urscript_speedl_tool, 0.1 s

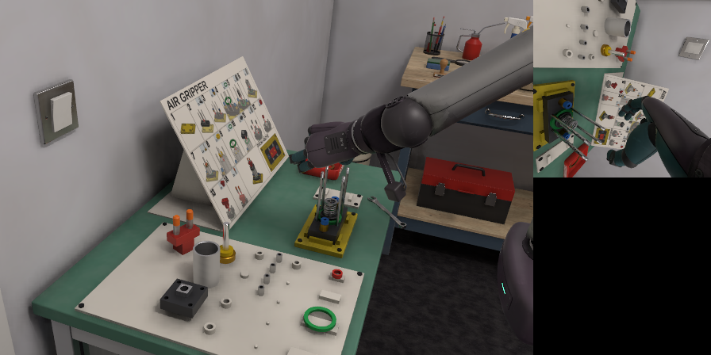R 135 409 884, 6 53 85, -97 21 -6, 64, tips 15 7 124, 24 86 126, 6 87 125, -10 41 67, -21 39 59. Base. Camera 588, 3 46 89, 100 -6 0

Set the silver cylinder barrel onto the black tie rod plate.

speedl(in_tool([0.002, 0.124, -0.100, -0.13, 0.57, -0.82]), a=5)
rq_move(105)
set_thumb([0.000, 0.000, 0.000])
set_index([-0.001, -0.012, 0.001])
set_middle([0.000, 0.000, 0.000])
set_ring([0.000, 0.000, 0.000])
set_little([-0.002, 0.010, -0.005])
set_base([0.000, 0.000, 0.00])
